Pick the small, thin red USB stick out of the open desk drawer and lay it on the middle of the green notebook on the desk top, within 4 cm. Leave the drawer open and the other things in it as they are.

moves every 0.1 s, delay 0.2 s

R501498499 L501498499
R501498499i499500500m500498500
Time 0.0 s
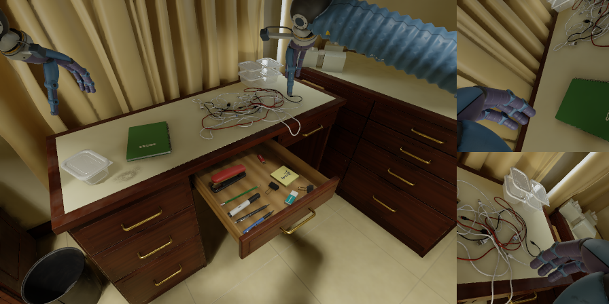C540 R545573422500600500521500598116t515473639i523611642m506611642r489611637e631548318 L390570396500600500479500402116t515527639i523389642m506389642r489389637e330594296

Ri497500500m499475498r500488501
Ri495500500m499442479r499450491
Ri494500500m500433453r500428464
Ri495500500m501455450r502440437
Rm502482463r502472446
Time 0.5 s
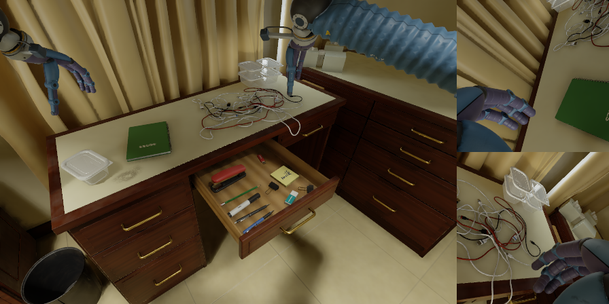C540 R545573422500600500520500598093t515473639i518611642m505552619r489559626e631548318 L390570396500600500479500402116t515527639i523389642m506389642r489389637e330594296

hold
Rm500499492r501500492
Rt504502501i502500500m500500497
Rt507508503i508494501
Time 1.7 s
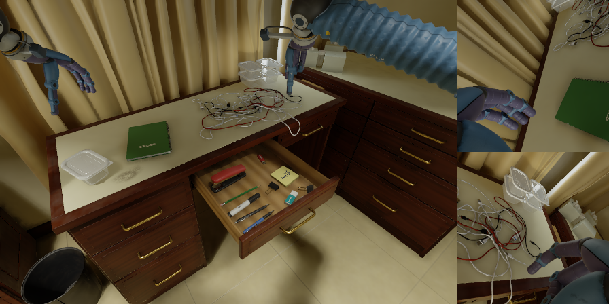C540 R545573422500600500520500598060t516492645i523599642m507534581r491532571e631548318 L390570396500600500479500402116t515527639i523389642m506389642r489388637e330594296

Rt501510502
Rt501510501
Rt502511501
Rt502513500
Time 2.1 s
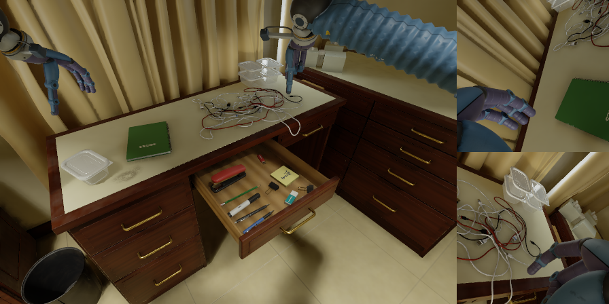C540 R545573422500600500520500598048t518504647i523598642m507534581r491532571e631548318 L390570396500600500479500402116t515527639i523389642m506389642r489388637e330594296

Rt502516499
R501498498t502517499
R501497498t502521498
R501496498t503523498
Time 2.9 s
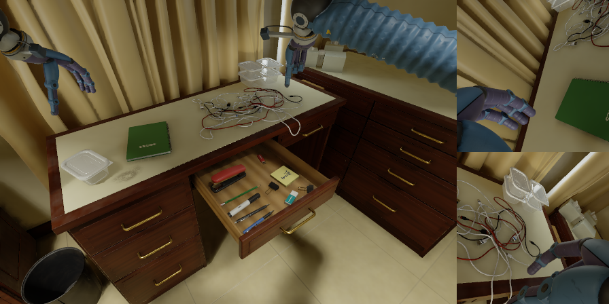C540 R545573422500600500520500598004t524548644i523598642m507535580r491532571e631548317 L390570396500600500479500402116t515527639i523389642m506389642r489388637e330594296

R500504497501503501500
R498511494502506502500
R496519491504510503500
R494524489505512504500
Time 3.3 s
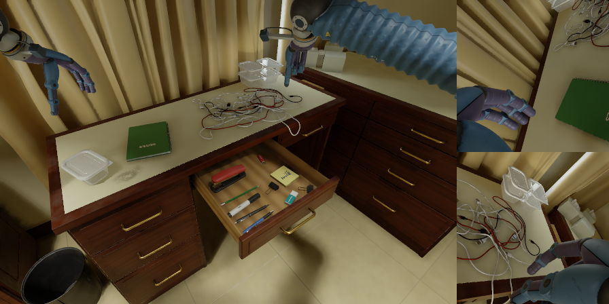C540 R545576421499600501525499597001t524550643i523598642m507534580r491532571e632550317 L390570396500600500479500402116t515527639i523389642m506389642r489388637e330594296

R494529488505514505500
R494531488505515505500
R493531488505515505500
R492530488505514505500
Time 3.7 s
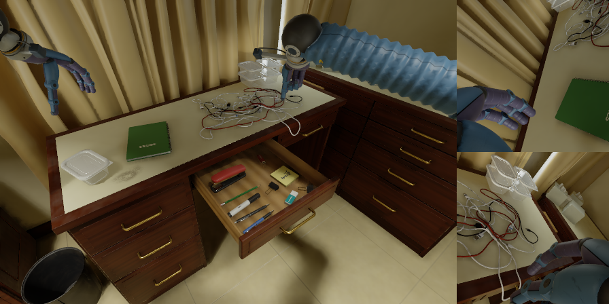C540 R542588417493599509544494590001t524550643i523598642m507534580r491532571e633557316 L390570396500600500479500402116t515527639i523389642m506389642r489388637e330594296

R493531488505515505500
R493531489505515505500
R493532489505515505500e491529502
R493531489505514505500e490528502
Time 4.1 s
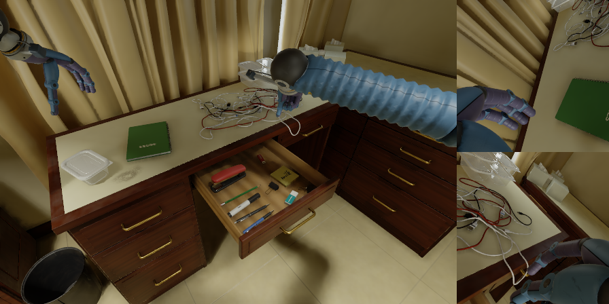C540 R538601414489598519562492578001t524550643i523598642m507534580r491532571e632567316 L390570396500600500479500402116t515527639i523389642m506389642r489389637e330594296

R493532489505514504500e492515503
R493532490505515504500e491499506
R492532491505515505500e490491508
R492532491505515505500e488490509
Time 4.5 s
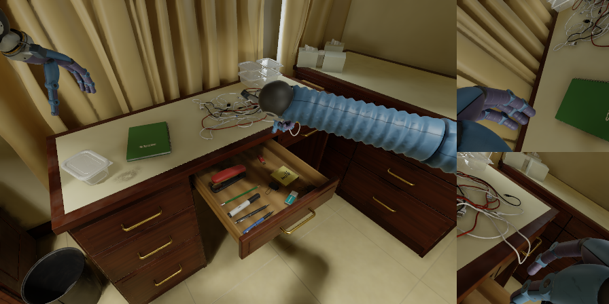C540 R535616410487595529578492562001t524550643i523598642m507534580r491532571e630573317 L390570396500600500479500402116t515527639i523389642m506389642r489389637e330594296

R493535492505515505500e486493510
R494534493505514504500e484500510
R494531495504513504500e482504510
R495528497504511504500e483503509
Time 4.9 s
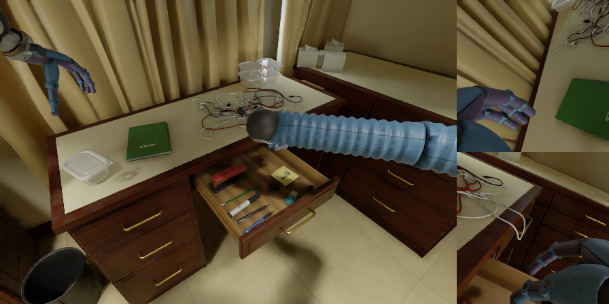C540 R532630408488591539590494543001t524550643i523598642m507534580r491532571e625570320 L390570396500600500479500402116t515527639i523389642m506389642r489388637e330594297

R497521500503508503500e485500508
R498515501501505502500e487500507
R499507501501503501500e491501505
R500501500
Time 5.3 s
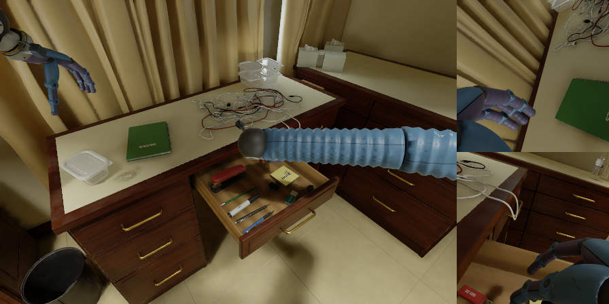C540 R530641408489589544595496531001t524550643i523598642m507534580r491532571e620570323 L390570396500600500479500402116t515527639i523389642m506389642r489389637e330594296

hold
hold
R496501506
R490505514499499500500
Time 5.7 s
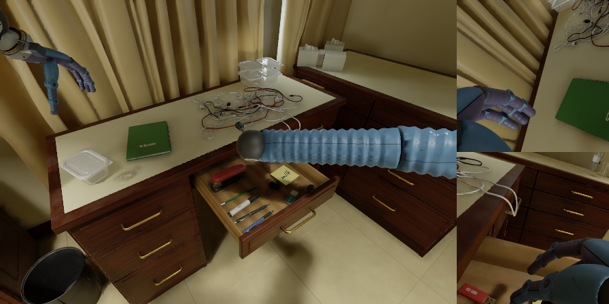C540 R530641408489589545595496530001t524550643i523598642m507534580r491532571e620569323 L390569396500600500479500402116t515527639i523389642m506389642r489388637e330593296

R487511519
R488515521
R490518518
R493517514
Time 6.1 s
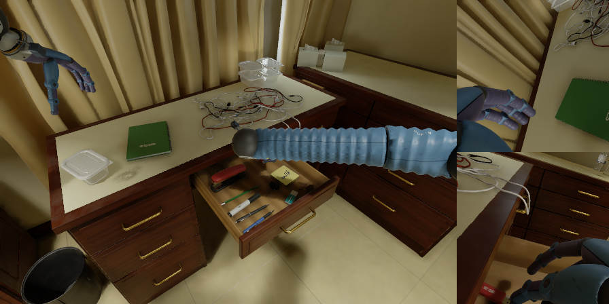C540 R525646416489589544595496531001t524550643i523598642m507534580r491532571e612572327 L390569396500600500479500402116t515527639i523389642m506389642r489389637e330594297

R496515510
R498513508
R499510505
R499506502
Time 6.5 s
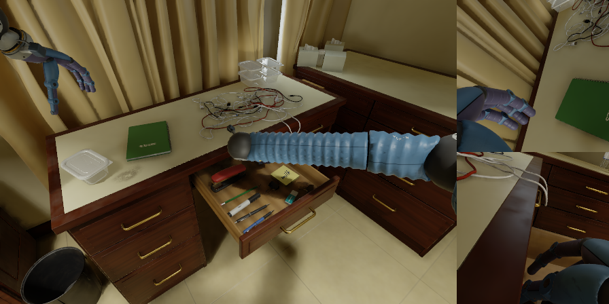C540 R523653421489589544595496531001t524550643i523598642m507534580r491532571e607576328 L391569396500600500479500402116t515527639i523389642m506389642r489389637e330593296

R500502501
hold
hold
R501500500t499500500
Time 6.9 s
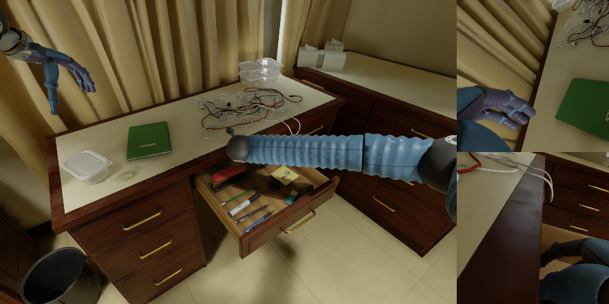C540 R522655422489589544595496531000t524552642i523598642m507534580r491532571e606577329 L391569396500600500479500402116t515527639i523389642m506389642r489388637e330594297

R501498500
Rt498501500
hold
R502498499t499501500
R502498499t500502500
Rt500498500i500492500
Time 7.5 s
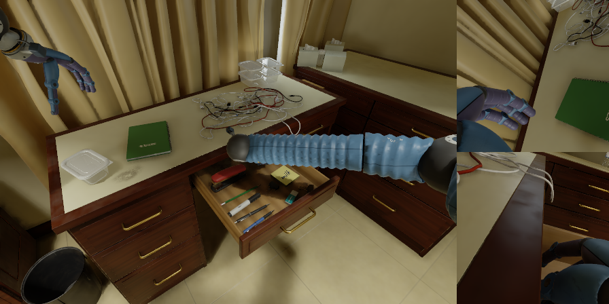C540 R522655422489589544595496531000t523552642i523598642m507534580r491532571e606577328 L391569396500600500479500402116t515527639i523389642m506389642r489388637e331593296

Rt501496501i502492501
Rt502497500i502492500
Rt502499500i501492500
Rt501501500i500492500
Rt500501500i500493500
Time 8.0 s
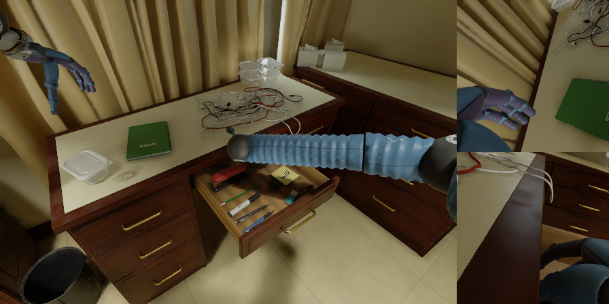C540 R522655422489589544595496531000t525549643i525589642m507534580r491532571e606577328 L391569396500600500479500402116t515527639i523389642m506389642r489388637e330593296

Rt499501500i500494500
Ri499494500
Rt498500500i499494500
Rt498501500i499493500
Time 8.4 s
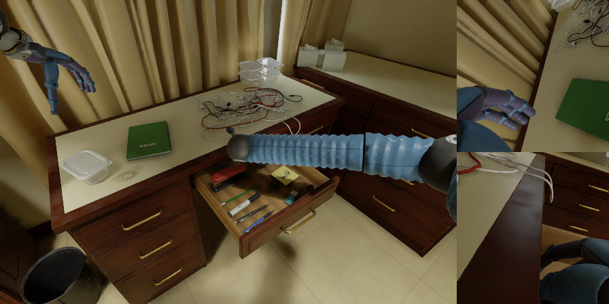C540 R522655422489589544595496531000t525550643i525581643m507534580r491532571e606577328 L391569396500600500479500402116t515527639i523389642m506389642r489388637e330593296

Rt498503499i499492499
Rt498505499
Rt499506498
R500498499t501506498
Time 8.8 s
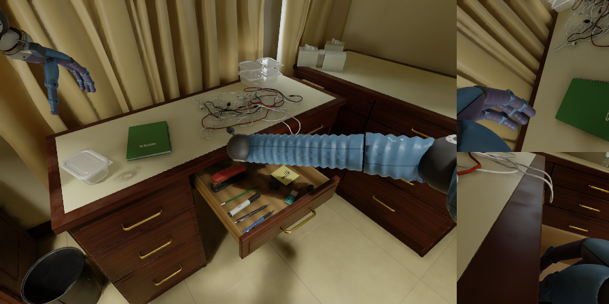C540 R522654422489589544595496531000t523548643i524577643m507534580r491532571e606576328 L391569396500600500479500402116t515527639i523389642m506389642r489388637e330593296

R501494496
R503487493
R505479488
R506472483
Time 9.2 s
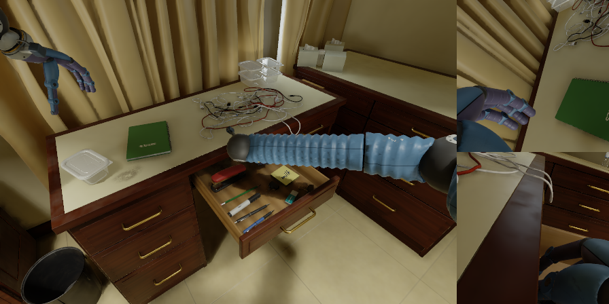C540 R522653421489589544595496531000t523548642i524577643m507534580r491532571e608575328 L391569396500600500479500402116t515527639i523389642m506389642r489389637e330593296

R507464480
R508456478
R507452479
R506451484
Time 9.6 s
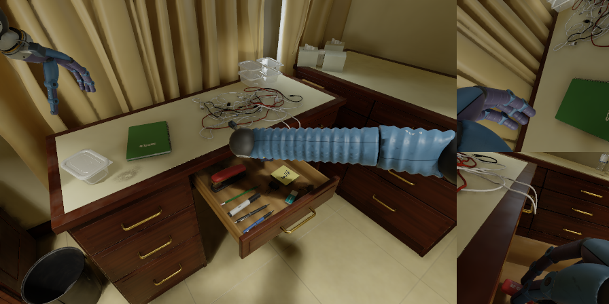C540 R525641414489589544595496531000t523549642i524577643m507534580r491532571e615568326 L391569396500600500479500402116t515527639i523389642m506389642r489389637e330593296

R504458489
R503468493
R501481497
hold
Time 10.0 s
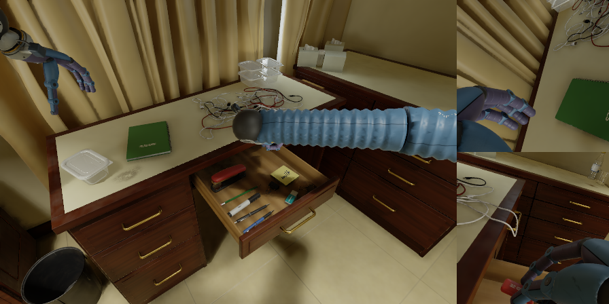C540 R527623408489589544595496531000t523549642i524577643m507534580r491532571e620559324 L390569396500600500479500402116t515527639i523389642m506389642r489388637e330594296

hold
hold
R491491500500497500500
R480485501500494500500
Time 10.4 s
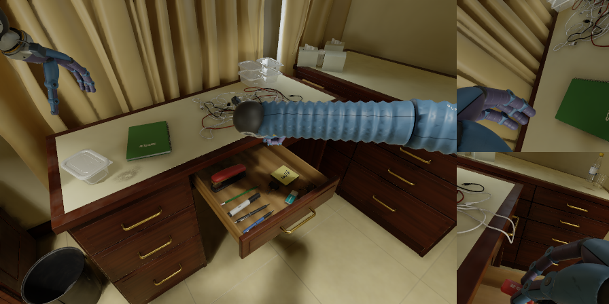C540 R527620408489589544595496531000t523549642i524577643m507534580r491532571e620558324 L391569396500600500479500402116t515527639i523389642m506389642r489388637e330593297

R466482503500492500500
R457483504500490500500
R450485504500489500500
R450488504501489500500
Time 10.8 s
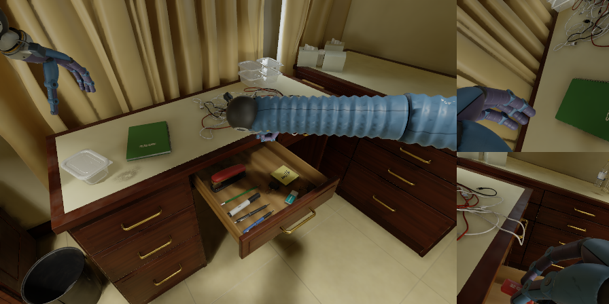C540 R516615409485589542592496539000t523549642i524577643m507534580r491532571e612554328 L390569396500600500479500402116t515527639i523389642m506389642r489388637e330593296

R449491504501489500500
R449492505500488500500e463503512
R449493505500488501500
R449495505501489501500
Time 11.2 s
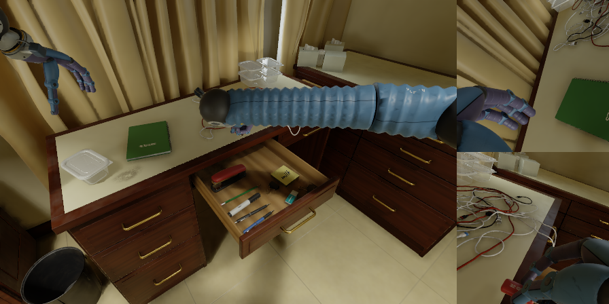C540 R494611412479589540584496554000t523549642i524577643m507534580r491532571e598552333 L391569396500600500479500402116t515527639i523389642m506389642r489389637e331593296

R449497504501489501500
R448497504501489500500
R449498505501489500500
R448499505501489501500
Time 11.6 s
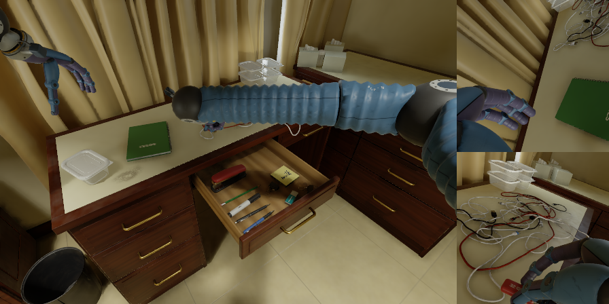C540 R472610414473589535574496567000t523549642i524577643m507534580r491532571e582552337 L391570396500600500479500402116t515527639i523389642m506389642r489389637e331593296

R449500505500489501500
R449501505500489501500
R449502505501489501500
R449504505501489501500
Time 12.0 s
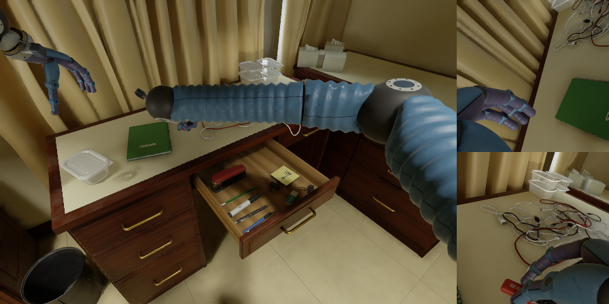C540 R449611416467590530562496578000t523549642i524577643m507534580r491532571e566553339 L391570396500600500479500402116t515527639i523389642m506389642r489388637e331593297

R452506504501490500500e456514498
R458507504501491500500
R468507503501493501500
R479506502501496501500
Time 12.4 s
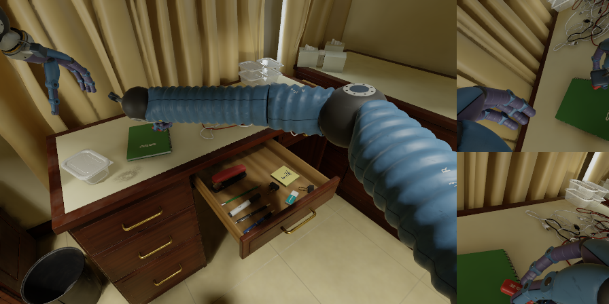C540 R426615418463590525550496587000t523549642i524577643m507534580r491532571e548558339 L390571396500600500480500402116t515527639i523389642m506389642r489388637e330595296

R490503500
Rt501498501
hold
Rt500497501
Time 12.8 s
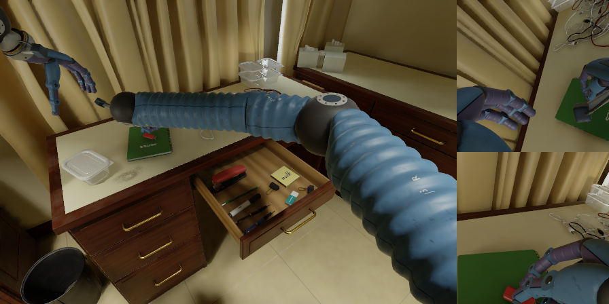C540 R418618419462589524545496589000t524554641i523572642m507534580r491532571e543560338 L390571396500600500480500402116t515527639i523389642m506389642r489388637e330595296

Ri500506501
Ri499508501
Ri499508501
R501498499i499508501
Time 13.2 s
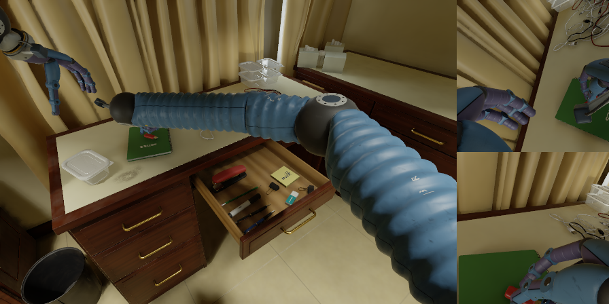C540 R418618419461589524545496589000t524551642i523575642m507534580r491532571e543560338 L390571396500600500480500402116t515527639i523389642m506389642r489388637e330595296

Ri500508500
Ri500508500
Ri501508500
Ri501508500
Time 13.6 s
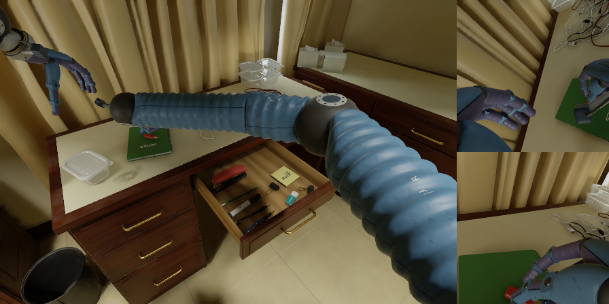C540 R418618420461589524545496589000t524550642i522586643m507534580r491532571e543560338 L390571396500600500480500402116t515527639i523389642m506389642r489388637e330595296

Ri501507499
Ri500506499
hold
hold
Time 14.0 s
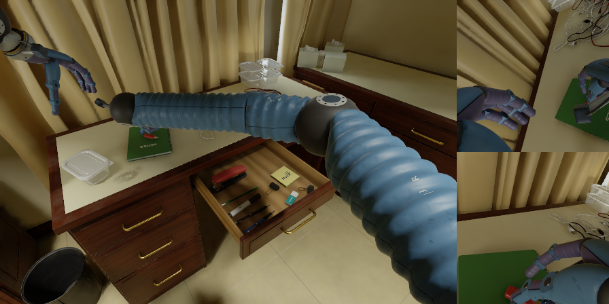C540 R418618420461589524545496589000t524550642i523596643m507534580r491532571e543560338 L390571396500600500480500402116t515527639i523389642m506389642r489389637e330595296

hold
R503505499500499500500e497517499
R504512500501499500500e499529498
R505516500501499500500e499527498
